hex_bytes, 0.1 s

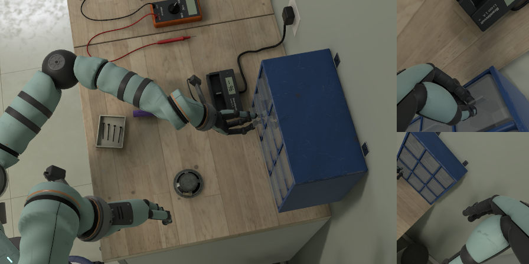R -102 943 208, 0 100 0, 98 0 19, 81, tips 13 -10 103, 18 89 104, 3 89 105. L 133 1282 533, 98 0 19, -5 -97 26, 0, tips 13 -32 104, 18 -42 105, 3 -46 105. Camera 1427, 0 93 36, 100 0 0

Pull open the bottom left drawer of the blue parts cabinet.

8008008008008008000008008008008008008008008008007FD800788800800800FFF800800800800800800800800800
